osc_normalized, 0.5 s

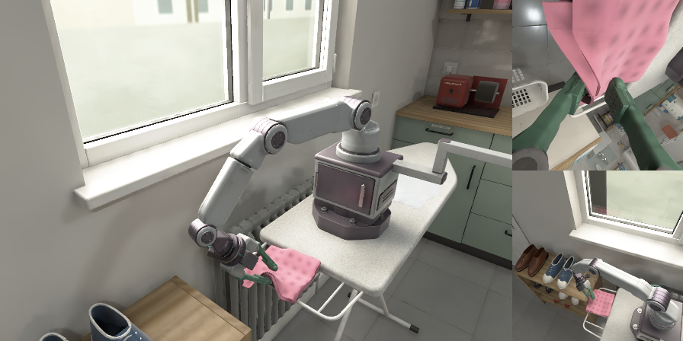R 383 -26 908, -61 30 -73, -77 0 64, 19. Camera 898 375 1490, -69 -58 -43, -64 76 0

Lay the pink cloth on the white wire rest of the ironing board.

[0.057, 0.002, 0.032, 0.007, -0.031, -0.006, -0.88]
